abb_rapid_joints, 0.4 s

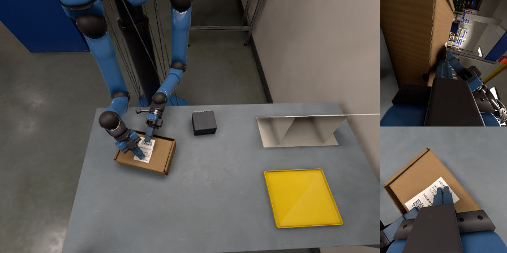R joints 16 16 116 19 -100 -25, 583 -287 98, 56 17 -81, 29 -96 0, 5. L joints -46 10 99 -5 -30 95, 525 -226 98, 72 -67 -21, 15 -14 98, 0. Torso joints 569. Base. Camera 914 -224 894, -39 24 -89, 50 87 2
T_ROB_R: MoveAbsJ [16.1,15.7,116.3,19.0,-100.3,-24.5], vmax, fine, tool0;
T_ROB_R: g_MoveTo 5.4;
T_ROB_L: MoveAbsJ [-45.7,9.5,98.5,-5.4,-30.3,95.3], vmax, fine, tool0;
T_ROB_L: g_MoveTo 0.3;
Set_torso [568.9];
Set_base [0.0,0.0,0.0];

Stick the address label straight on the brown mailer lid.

T_ROB_R: MoveAbsJ [16.1,15.5,115.6,18.9,-100.2,-24.6], vmax, fine, tool0;
T_ROB_R: g_MoveTo 7.4;
T_ROB_L: MoveAbsJ [-45.7,9.6,98.5,-5.2,-30.4,95.1], vmax, fine, tool0;
T_ROB_L: g_MoveTo 12.3;
Set_base [-0.1,0.1,0.0];
